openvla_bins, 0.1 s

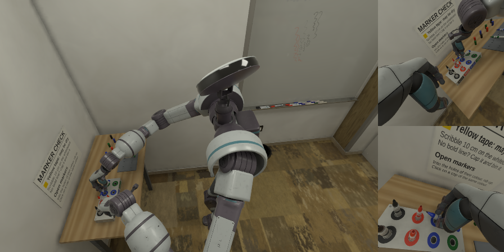R -551 397 1299, 10 83 55, -98 -2 20, 9, tips 21 41 154, 34 70 155, 9 71 155. L -366 441 1029, 5 72 69, 96 16 -24, 40, tips 21 -28 153, 34 -88 154, 9 -88 154. Base. Camera 2056, -5 -72 -69

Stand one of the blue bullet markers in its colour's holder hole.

128 126 126 114 128 125 0 128 128 128 128 128 128 128 128 128 128 128 128 128 128 128 86 128 128 128 128 128 128 128 128 128 128 128 128
